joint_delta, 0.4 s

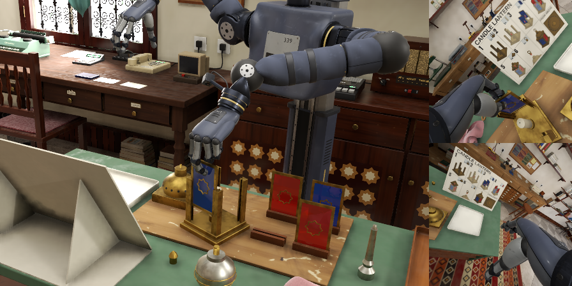R joints -13 136 28 121 102 -50 57, 474 -243 1155, 0 0 -100, 100 0 0, 96, tips 15 -12 123, 21 106 124, 4 106 125, -13 107 122, -28 104 102. L joints 102 42 -110 90 67 -54 59, 651 211 981, 2 1 -100, -100 1 -2, 0, tips 15 -41 124, 24 -55 125, 5 -54 125, -10 -43 56, -22 -42 51. Torso joints 680. Base. Camera 1367 899 1433, -68 -63 -37, -69 72 4

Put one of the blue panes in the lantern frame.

R501500501498503498498500 L462493482495453533537500t503477490i498511495m500512493r500500500l501500500 T498 B500500500
